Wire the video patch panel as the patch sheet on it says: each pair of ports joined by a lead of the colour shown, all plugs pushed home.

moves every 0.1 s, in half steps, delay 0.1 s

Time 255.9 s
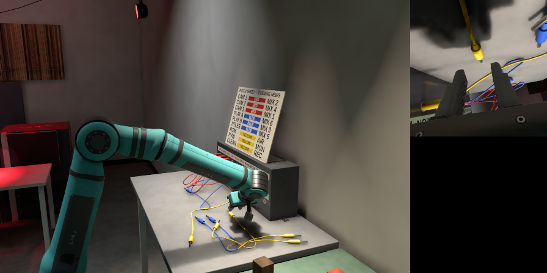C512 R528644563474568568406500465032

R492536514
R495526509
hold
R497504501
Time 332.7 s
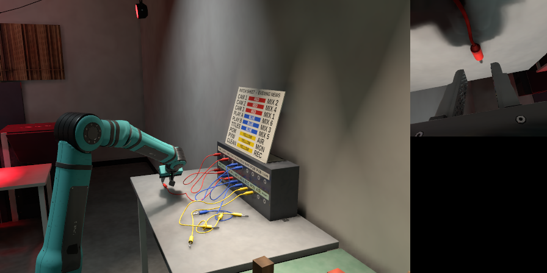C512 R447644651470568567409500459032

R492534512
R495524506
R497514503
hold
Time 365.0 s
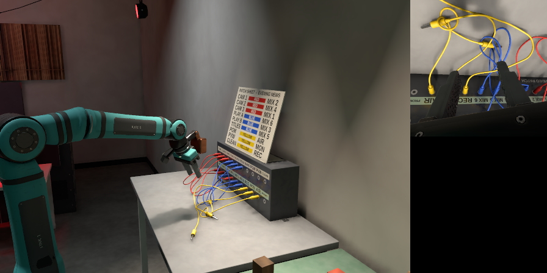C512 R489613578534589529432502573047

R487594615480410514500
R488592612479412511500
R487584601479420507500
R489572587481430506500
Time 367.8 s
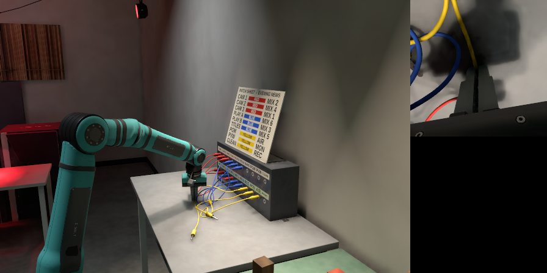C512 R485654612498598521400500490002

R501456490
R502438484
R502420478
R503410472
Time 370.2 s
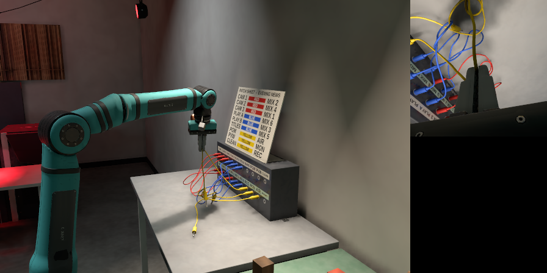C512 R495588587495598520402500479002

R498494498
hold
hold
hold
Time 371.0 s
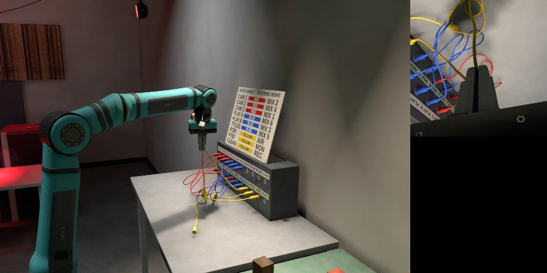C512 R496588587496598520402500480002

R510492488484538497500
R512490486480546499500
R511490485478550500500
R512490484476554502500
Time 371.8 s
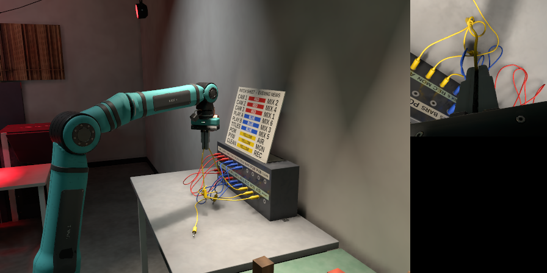C512 R500586583499600497406500534002

R507490484479554511500
R505490484479552513500
R505490485482548513500
R505490489487538512500
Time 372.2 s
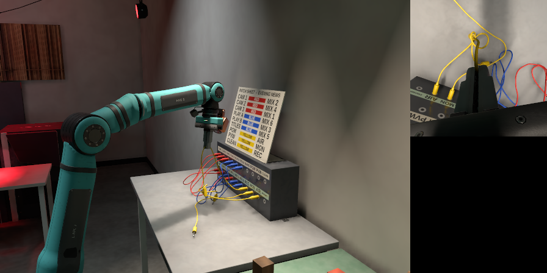C512 R501585581490599487421500562002

R504492492491528508500
R500494494496516504500
hold
R497496497499502501500
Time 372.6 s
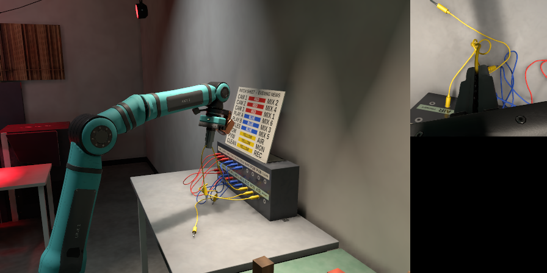C512 R502584580483597484432500573002

hold
hold
hold
R502498491501496499500
R508500486501492499500
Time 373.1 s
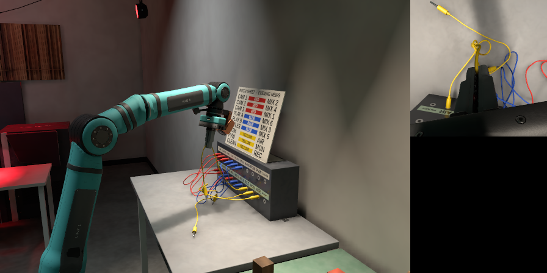C512 R502584580482597483432500574002

R517502472503484497500
R526502461504476496500
R535504450506468494500
R540506443506464495500
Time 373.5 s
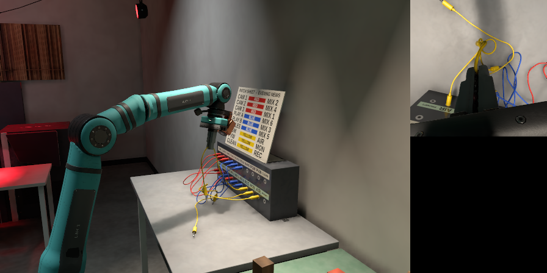C512 R505585577485597483427500568002

R541510440506462495500
R542512439506462495500
R540514442508464494500
R538516443509466495500
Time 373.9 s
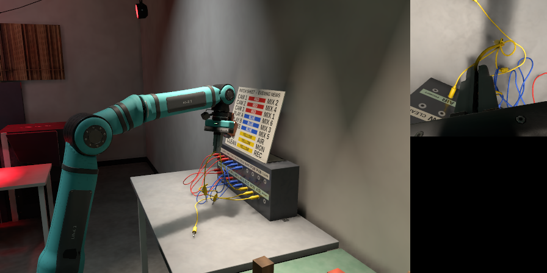C512 R512587567491598484414500551002

R539516444511468494500
R536518444511468495500
R534518450509472496500
R527516457508476497500
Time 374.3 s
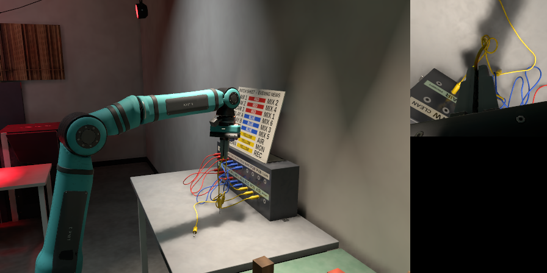C512 R519590558496599489405500533002

R521510467506482498500
R514506476506488498500
R507502484
hold
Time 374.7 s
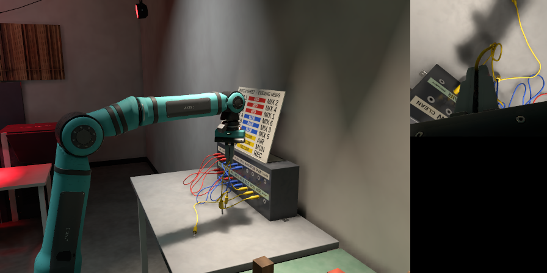C512 R523593552498600493402500521002

R499498496500498498500
hold
hold
hold
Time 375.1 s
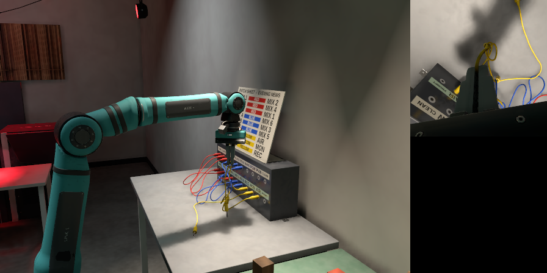C512 R524593551499600493402500519002

hold
hold
hold
hold
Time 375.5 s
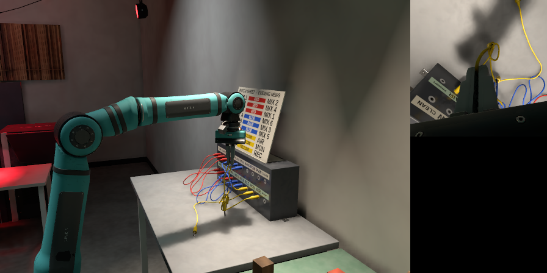C512 R524593551499600493402500519002

hold
hold
hold
hold
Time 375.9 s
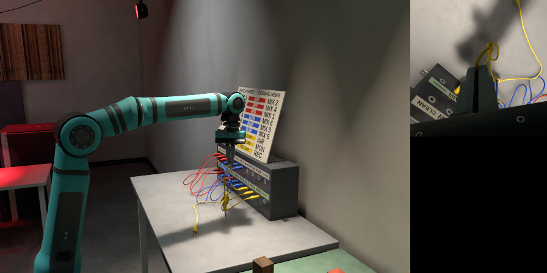C512 R524593551499600493402500519002

R495502495502500500500
R493508493504498499500
R484522493506498501500
R477532496508496500500
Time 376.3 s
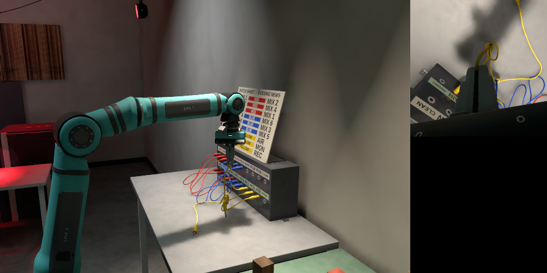C512 R523594551499600494402500519002

R466544502512494498500
R453552509514492497500
R440558519514492498500
R432560529514492498500
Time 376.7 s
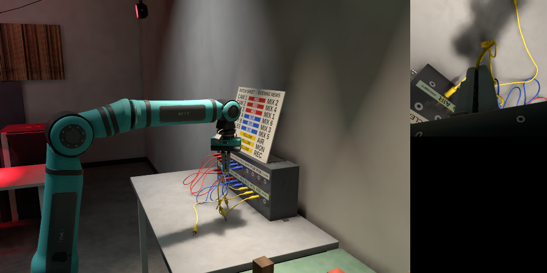C512 R518601551500600500401500516002

R427560539512492498500
R423558545512492498500
R426560552512492500500
R430562558514492500500
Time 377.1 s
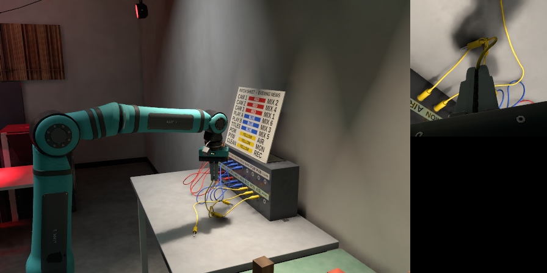C512 R507612558501600506401500511002

R434566565512490501500
R438568572512490499500
R442568577512490499500
R444568577512490499500
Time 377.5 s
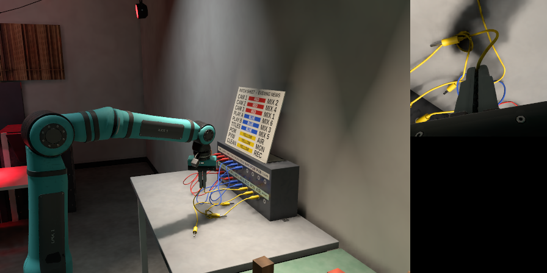C512 R495624569500599513400500506002

R447568574510490500500
R452566574508490500500
R459562571508490500500
R466558568506490502500
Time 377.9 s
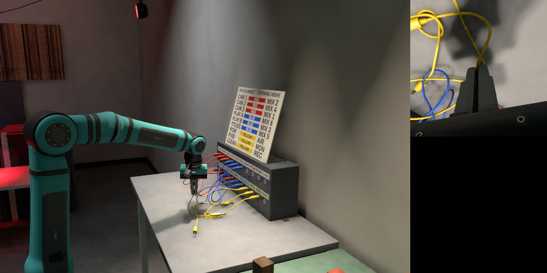C512 R487634580500598518400500501002

R473554566504490502500
R478550561502490500500
R484544555502492500500
R485538547502492500500
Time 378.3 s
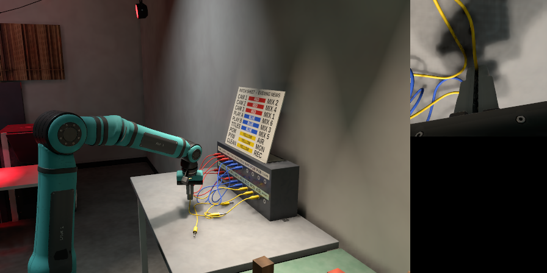C512 R482646594498598520400499494002

R489528535
R492518525500496500525
R495510514
hold
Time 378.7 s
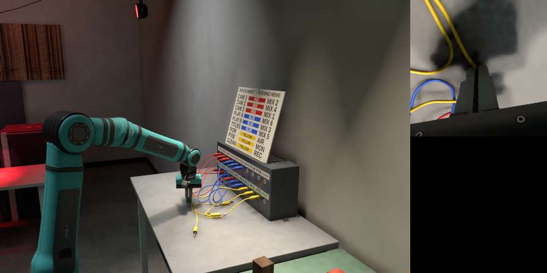C512 R480652601497598521400499490007

hold
R498496498
hold
hold
R498486498
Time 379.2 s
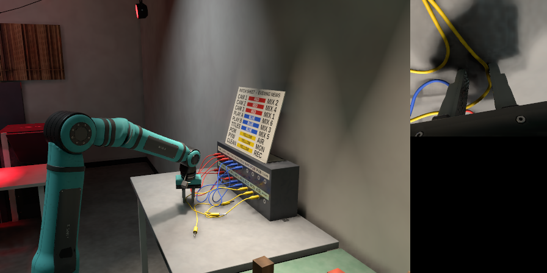C512 R479652602497598520401499490027

R498474496502502500510
R501454492504506500500
R504438484506516499527
R507424470510530499500
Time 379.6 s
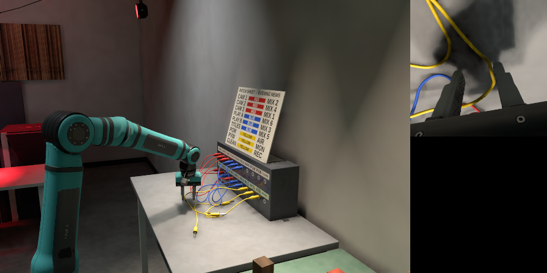C512 R480648601498598522400499492048

R511414455516544499536
R515408438522558496500
R520408427526564495523
R523406418527562492500
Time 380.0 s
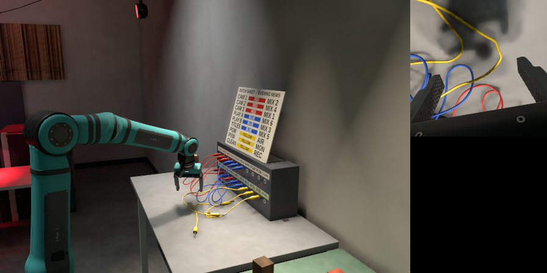C512 R481636595504596529401500514095

R526404413528556489500
R524408416527546486500
R520414421524536485500
R515432438519524488500
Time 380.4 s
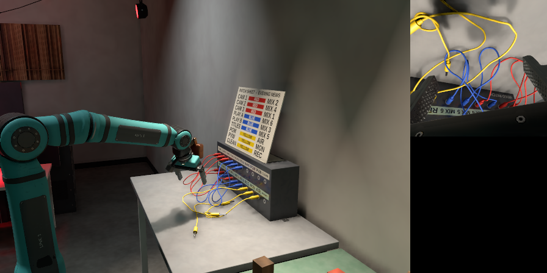C512 R486618579522588541413499549108

R511452456513514490500
R508472476
hold
hold
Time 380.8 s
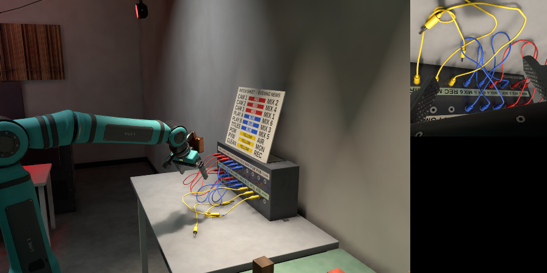C512 R488611572530584545417500556108

hold
R496498498500502500500
hold
R504500499502502499492
R519504499502506499500
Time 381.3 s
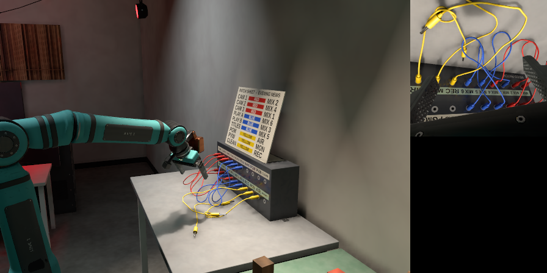C512 R488610572531584545418500557108

R542512500505512497471
R567520502507522495500
R593530502509530491467
R616538503510538490500
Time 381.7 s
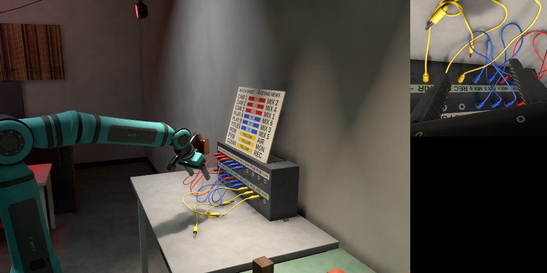C512 R496613572536582545423500563065

R630542501512542487477
R637544501512544486500
R639544500509544484500
R636544499508544483500
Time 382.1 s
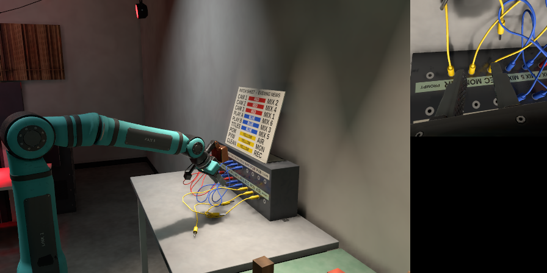C512 R518621573551576539440499580032

R629542500509540484500
R614542502507536485500
R595538505507526488500
R574536508504518491500
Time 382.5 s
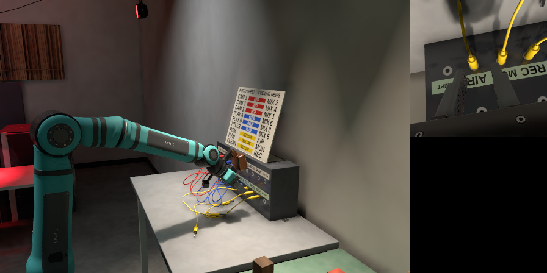C512 R540628573565570529460500591032

R553534507
R538530508
R526522506
R518516504
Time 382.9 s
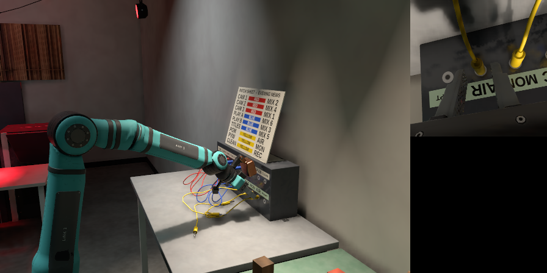C512 R549635575568568526465500594032

R510508502
hold
hold
hold
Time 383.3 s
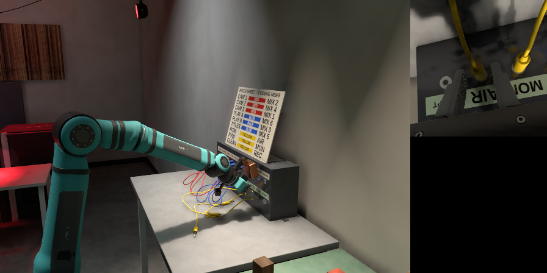C512 R551637576568568526465500594032

R499498497500502500468
hold
hold
R499496497500500500500
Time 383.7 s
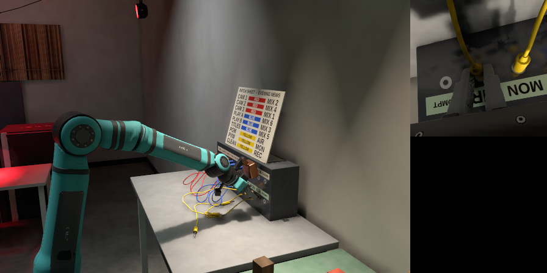C512 R551637576569568526465500594014

hold
hold
hold
R495498496498500499500
R489498496
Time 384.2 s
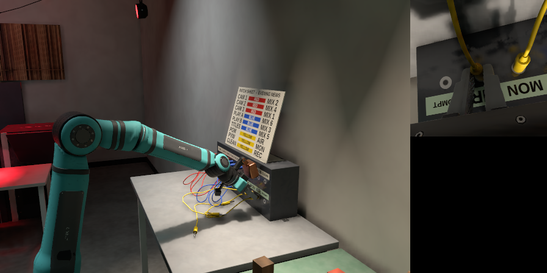C512 R551637576568568526465500594013

R479498492
R467498486
R454496481
R444496477
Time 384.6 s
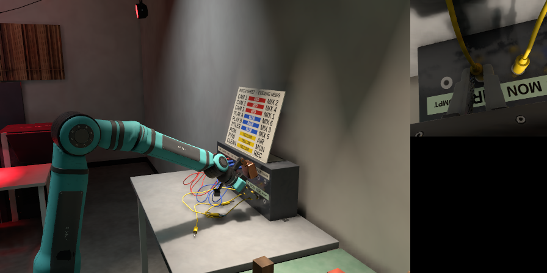C512 R550637575569567526465500594013

R451488477499500502500
R465480478
R469462474
R466444466499500502500
